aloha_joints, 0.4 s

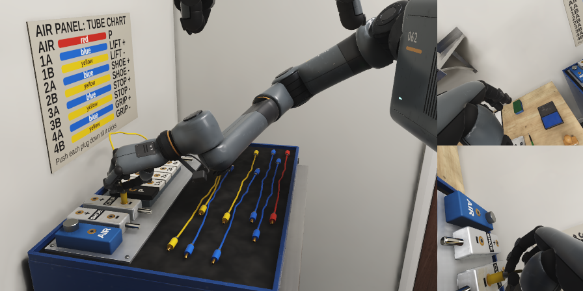R joints 43 43 -65 95 -7 -55 53, 680 -114 65, 48 -32 -82, 84 45 32, 0, tips 15 39 106, 24 51 108, 6 45 64, -14 42 56. L joints 71 128 -44 114 -63 73 -164, 421 332 441, 0 0 -100, -100 0 0, 96, tips 17 13 122, 29 -106 123, 6 -107 125, -18 -107 121. Torso joints 795. Base. Camera 460 652 453, 1 -94 -35, -100 -1 0
[1.244, 2.233, -0.773, 1.985, -1.106, 1.272, -2.869, 1.00, 0.017, 0.013, 0.122, 0.029, -0.106, 0.123, 0.006, -0.107, 0.125, -0.018, -0.107, 0.121, 0.743, 0.747, -1.137, 1.649, -0.123, -0.959, 0.919, 0.00, 0.015, 0.039, 0.106, 0.024, 0.051, 0.108, 0.006, 0.045, 0.064, -0.014, 0.042, 0.056, 0.795, 0.000, 0.000, 0.000]

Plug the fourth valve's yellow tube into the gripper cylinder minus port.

[1.245, 2.235, -0.773, 1.987, -1.105, 1.272, -2.869, 1.00, 0.017, 0.013, 0.122, 0.029, -0.106, 0.123, 0.006, -0.107, 0.125, -0.018, -0.107, 0.121, 0.743, 0.752, -1.135, 1.659, -0.122, -0.968, 0.914, 0.00, 0.019, 0.048, 0.102, 0.023, 0.041, 0.101, 0.006, 0.045, 0.063, -0.013, 0.042, 0.056, 0.796, 0.000, 0.000, -0.001]
